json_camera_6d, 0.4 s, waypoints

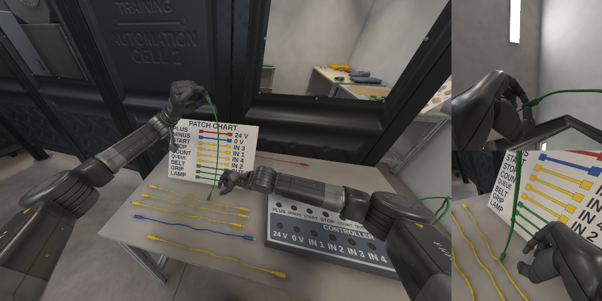R -20 164 634, -51 73 46, -29 -65 70, 7, tips 15 31 124, 16 63 125, 6 44 74, -10 40 66, -21 39 59. L -50 -167 433, 93 -38 3, 6 21 98, 0, tips 17 -35 106, 19 -56 108, 7 -45 63, -10 -43 56, -22 -41 51. Base. Head 0 34. Camera 1384, 0 -79 -61
{"right": {"position": [-0.020, 0.164, 0.634], "rotation": [-0.808, -0.226, -0.545, -0.292, -0.649, 0.703], "gripper": 0.007, "thumb": [0.015, 0.031, 0.124], "index": [0.016, 0.063, 0.125], "middle": [0.006, 0.044, 0.074], "ring": [-0.010, 0.040, 0.066], "little": [-0.021, 0.039, 0.059]}, "left": {"position": [-0.050, -0.167, 0.433], "rotation": [0.373, 0.903, -0.215, 0.058, 0.209, 0.976], "gripper": 0.000, "thumb": [0.017, -0.035, 0.106], "index": [0.019, -0.056, 0.108], "middle": [0.007, -0.045, 0.063], "ring": [-0.010, -0.043, 0.056], "little": [-0.022, -0.041, 0.051]}, "base": [0.000, 0.000, 0.000], "head": [-0.001, 0.601]}

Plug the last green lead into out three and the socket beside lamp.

{"right": {"position": [-0.050, 0.182, 0.633], "rotation": [-0.783, -0.414, -0.464, -0.069, -0.684, 0.726], "gripper": 0.009, "thumb": [0.015, 0.029, 0.125], "index": [0.016, 0.064, 0.126], "middle": [0.006, 0.044, 0.075], "ring": [-0.010, 0.040, 0.066], "little": [-0.021, 0.039, 0.060]}, "left": {"position": [-0.050, -0.167, 0.433], "rotation": [0.373, 0.903, -0.216, 0.058, 0.210, 0.976], "gripper": 0.000, "thumb": [0.019, -0.049, 0.099], "index": [0.022, -0.041, 0.097], "middle": [0.007, -0.045, 0.063], "ring": [-0.010, -0.042, 0.056], "little": [-0.021, -0.041, 0.052]}, "base": [0.000, 0.000, 0.000], "head": [-0.003, 0.601]}
